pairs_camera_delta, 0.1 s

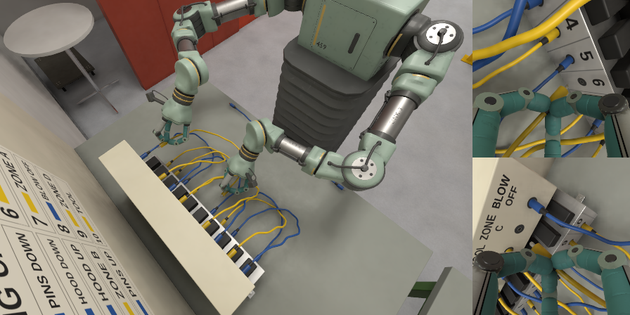R -223 -51 740, -43 77 48, 57 -18 80, 3, tips 0 -7 129, 10 3 133, -10 4 133. L -30 111 783, -42 77 47, -57 17 -80, 3, tips 0 7 129, 10 -4 133, -10 -4 133. Base. Camera 839, -3 -48 -88

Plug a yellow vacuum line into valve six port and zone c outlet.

R: position x=-16 y=+34 z=+2 rotation rx=-0.5 ry=-0.4 rz=-0.2 grip=-3 thumb thumb_x=+0 thumb_y=+1 thumb_z=+0 index index_x=-11 index_y=-4 index_z=-8 middle middle_x=+11 middle_y=-4 middle_z=-8 | L: position x=-40 y=+16 z=+18 rotation rx=+0.3 ry=-0.3 rz=+0.4 grip=-3 thumb thumb_x=+0 thumb_y=-2 thumb_z=+0 index index_x=-11 index_y=+4 index_z=-8 middle middle_x=+10 middle_y=+3 middle_z=-7 | base forward=+0 left=+0 turn_left=+0.0
